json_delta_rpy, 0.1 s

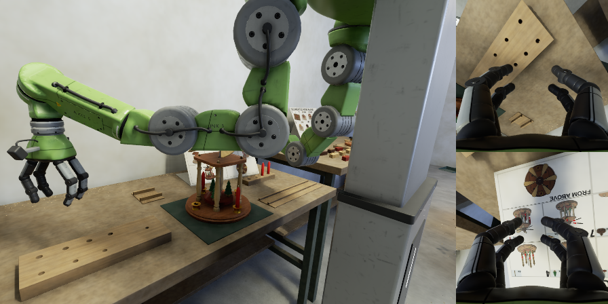R 613 -338 924, 54 -20 -82, 35 94 0, 30, tips 18 -23 146, 18 23 147, -18 23 147, -18 -23 147. L 435 504 919, -1 0 -100, 74 67 -1, 63, tips 19 39 146, 18 -39 147, -18 -39 147, -18 38 146. Base. Camera -206 555 1160, 71 -67 -22, -68 -74 5

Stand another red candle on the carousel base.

{"right": {"position": {"x": -0.8, "y": 0.0, "z": 0.5}, "grip": 0.24}, "left": {"position": {"x": -0.7, "y": 0.1, "z": 0.4}, "grip": 0.49}, "base": {"forward": -19.5, "left": 0.0, "turn_left": 0.0}}
